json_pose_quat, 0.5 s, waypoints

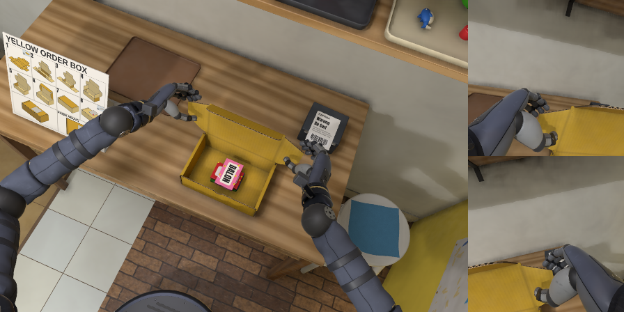R 666 -157 980, 45 63 -63, 87 -46 17, 43, tips 15 18 125, 21 76 125, 4 76 126, -13 77 122, -28 79 109. L 686 141 978, 31 -72 -62, -95 -27 -16, 44, tips 15 -18 124, 21 -77 125, 4 -77 125, -13 -77 122, -27 -79 109. Base. Camera 230 -85 1812, 40 8 -91, 36 -93 8
{"right": {"position": [0.666, -0.157, 0.980], "rotation": [0.152, -0.755, -0.497, -0.401], "gripper": 0.043, "thumb": [0.015, 0.018, 0.125], "index": [0.021, 0.076, 0.125], "middle": [0.004, 0.076, 0.126], "ring": [-0.013, 0.077, 0.122], "little": [-0.028, 0.079, 0.109]}, "left": {"position": [0.686, 0.141, 0.978], "rotation": [0.199, 0.696, -0.572, 0.385], "gripper": 0.044, "thumb": [0.015, -0.018, 0.124], "index": [0.021, -0.077, 0.125], "middle": [0.004, -0.077, 0.125], "ring": [-0.013, -0.077, 0.122], "little": [-0.027, -0.079, 0.109]}, "base": [0.000, 0.000, 0.000]}

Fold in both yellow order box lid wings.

{"right": {"gripper": 0.026, "thumb": [0.015, 0.027, 0.125], "index": [0.021, 0.067, 0.125], "middle": [0.004, 0.067, 0.126], "ring": [-0.013, 0.067, 0.122], "little": [-0.027, 0.072, 0.109]}, "left": {"rotation": [0.199, 0.697, -0.572, 0.385], "gripper": 0.029, "thumb": [0.015, -0.025, 0.124], "index": [0.021, -0.068, 0.125], "middle": [0.004, -0.068, 0.125], "ring": [-0.013, -0.068, 0.122], "little": [-0.027, -0.072, 0.109]}}
